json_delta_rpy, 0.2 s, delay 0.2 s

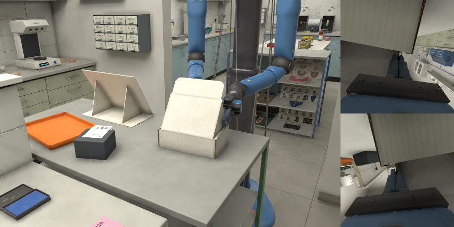R 554 -111 114, 96 -1 -27, 2 100 1, 6. L 552 95 113, 96 3 -26, -3 100 -2, 6. Base. Camera 1535 413 526, -82 -45 -35, -47 88 -2

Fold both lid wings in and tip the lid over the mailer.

{"right": {"position": {"x": -0.7, "y": 0.2, "z": -1.2}, "rotation": {"roll": 0.0, "pitch": -0.2, "yaw": 0.2}, "grip": 0.00}, "left": {"position": {"x": 0.2, "y": 0.2, "z": -1.5}, "grip": 0.00}}
